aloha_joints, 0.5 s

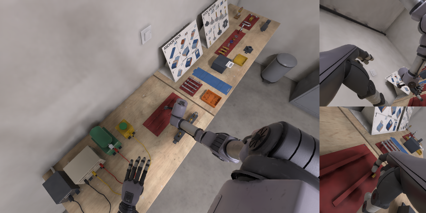R joints -1 14 63 -26 -52 87, 383 -490 822, 0 0 -100, 34 -94 0, 34, tips 16 13 112, 24 80 114, 5 44 74, -11 40 66, -27 37 59. L joints -28 -9 116 94 -75 -95, 275 -42 1079, 31 -85 -43, -15 40 -90, 96, tips 15 12 123, 26 -105 124, 5 -106 125, -16 -106 122, -40 -102 103. Torso joints 661. Base. Head -52 63. Camera 199 -49 1754, 28 -36 -89, -78 -62 0
[-0.490, -0.165, 2.032, 1.649, -1.305, -1.664, 1.00, 0.015, 0.012, 0.123, 0.026, -0.105, 0.124, 0.005, -0.106, 0.125, -0.016, -0.106, 0.122, -0.040, -0.102, 0.103, -0.022, 0.248, 1.095, -0.462, -0.913, 1.517, 0.36, 0.016, 0.013, 0.112, 0.024, 0.080, 0.114, 0.005, 0.044, 0.074, -0.011, 0.040, 0.066, -0.027, 0.037, 0.059, 0.661, 0.000, 0.000, 0.000, -0.900, 1.099]

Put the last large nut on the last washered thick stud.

[-0.490, -0.165, 2.032, 1.649, -1.305, -1.664, 1.00, 0.015, 0.012, 0.123, 0.026, -0.105, 0.124, 0.005, -0.106, 0.125, -0.016, -0.106, 0.122, -0.040, -0.102, 0.103, -0.018, 0.247, 1.069, -0.472, -0.892, 1.530, 0.35, 0.015, 0.013, 0.112, 0.024, 0.080, 0.114, 0.005, 0.044, 0.074, -0.011, 0.040, 0.065, -0.027, 0.037, 0.059, 0.661, 0.000, 0.000, 0.000, -0.900, 1.099]
